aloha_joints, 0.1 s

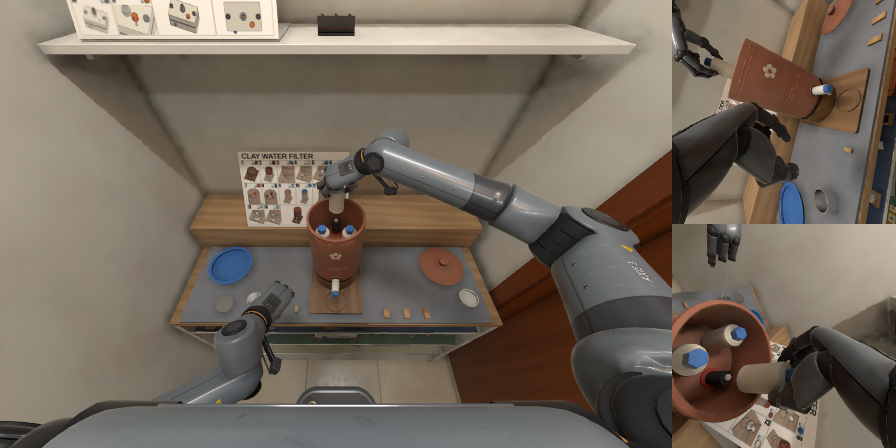R joints 60 46 -57 98 84 -49 -55, 634 -2 426, 47 10 -88, -19 98 1, 39, tips 17 18 123, 26 73 125, 6 73 124, -14 43 56. L joints -17 55 -52 130 -34 -52 41, 365 165 253, 34 30 -89, -81 58 -11, 20, tips 17 -21 124, 26 -72 125, 6 -44 74, -13 -40 66. Torso joints 926. Base. Head 0 50. Camera 127 0 876, 64 0 -77, 0 -100 0
[-0.290, 0.952, -0.911, 2.275, -0.596, -0.904, 0.709, 0.21, 0.017, -0.021, 0.124, 0.026, -0.072, 0.125, 0.006, -0.044, 0.074, -0.013, -0.040, 0.066, 1.040, 0.799, -0.997, 1.703, 1.459, -0.856, -0.965, 0.41, 0.017, 0.018, 0.123, 0.026, 0.073, 0.125, 0.006, 0.073, 0.124, -0.014, 0.043, 0.056, 0.926, 0.000, 0.000, 0.000, 0.000, 0.873]

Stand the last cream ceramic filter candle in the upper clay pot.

[-0.291, 0.953, -0.912, 2.275, -0.597, -0.904, 0.709, 0.21, 0.017, -0.021, 0.124, 0.026, -0.072, 0.125, 0.006, -0.044, 0.074, -0.013, -0.041, 0.066, 1.019, 0.786, -1.008, 1.688, 1.442, -0.833, -0.980, 0.25, 0.018, 0.040, 0.118, 0.025, 0.063, 0.123, 0.006, 0.063, 0.121, -0.013, 0.043, 0.056, 0.926, 0.000, 0.000, 0.000, 0.003, 0.872]
